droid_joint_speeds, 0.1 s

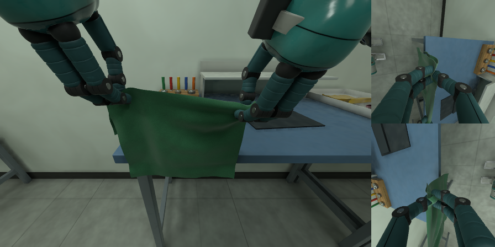R joints 85 55 -66 137 65 -92 -83, 388 -100 987, 44 5 -90, -90 -1 -44, 0, tips 0 -8 145, 12 5 147, -12 5 146. L joints 114 61 -93 137 74 -72 -76, 387 104 1015, 44 -5 -90, 90 0 44, 0, tips 0 7 147, 12 -6 147, -12 -5 148. Torso joints 481. Base. Head 0 29. Camera 199 0 1063, 88 0 -48, 0 -100 0

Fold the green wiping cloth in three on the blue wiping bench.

[0.01, 0.01, 0.05, -0.32, 0.26, 0.13, -0.30, 1.00, 0.000, 0.000, 0.000, 0.000, 0.000, 0.000, 0.000, 0.000, 0.000, -0.04, 0.00, 0.02, -0.33, 0.32, 0.12, -0.41, 1.00, 0.000, 0.000, 0.000, 0.000, 0.000, 0.000, 0.000, 0.000, 0.000, 0.000, 0.000, 0.000, 0.00, 0.00, 0.00]
